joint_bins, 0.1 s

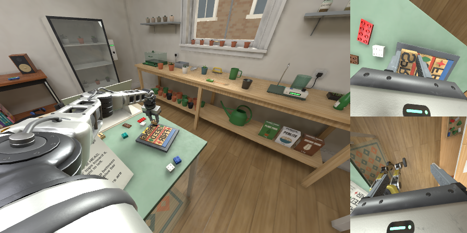R joints -3 115 31 113 -56 104 -146, 312 -345 1241, 0 0 -100, 0 -100 0, 110. L joints 67 61 -82 47 -91 63 4, 498 568 885, 16 5 -99, 30 -96 0, 41. Torso joints 484. Base. Head 40 36. Camera 107 56 1373, 62 52 -59, 64 -77 0

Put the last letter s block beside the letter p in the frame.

128 128 128 128 128 128 128 255 126 127 128 127 128 126 128 72 128 128 128 128 128 128
